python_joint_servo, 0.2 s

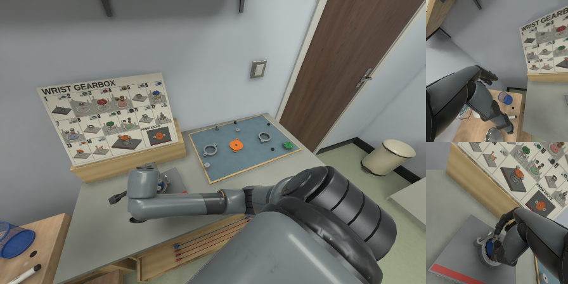R joints 19 18 -50 114 -12 -96 67, 504 -44 65, 6 -2 -100, 97 -23 6, 4, tips 16 31 107, 25 58 109, 6 45 64, -14 43 57. L joints 89 87 -48 111 -96 103 -115, 480 218 432, 0 0 -100, -92 -40 0, 96, tips 17 13 122, 29 -106 123, 6 -107 125, -18 -107 121. Torso joints 724. Base. Head -38 45. Camera 114 -50 601, 55 -44 -71, -62 -78 0
right.servo_j([0.324, 0.321, -0.865, 1.996, -0.212, -1.679, 1.162])
right.gripper.move(0.004)
right.move_thumb(0.016, 0.031, 0.107)
right.move_index(0.025, 0.058, 0.109)
right.move_middle(0.006, 0.045, 0.064)
right.move_ring(-0.014, 0.043, 0.057)
left.servo_j([1.560, 1.521, -0.834, 1.943, -1.684, 1.793, -2.006])
left.gripper.move(0.096)
left.move_thumb(0.017, 0.013, 0.122)
left.move_index(0.029, -0.106, 0.123)
left.move_middle(0.006, -0.107, 0.125)
left.move_ring(-0.018, -0.107, 0.121)
torso.move(0.724)
base.move(0.000, 0.000, 0.000)
head.move(-0.671, 0.786)

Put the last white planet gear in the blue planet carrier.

right.servo_j([0.321, 0.321, -0.868, 1.990, -0.215, -1.671, 1.165])
right.gripper.move(0.000)
right.move_thumb(0.018, 0.040, 0.104)
right.move_index(0.024, 0.048, 0.104)
right.move_ring(-0.013, 0.042, 0.057)
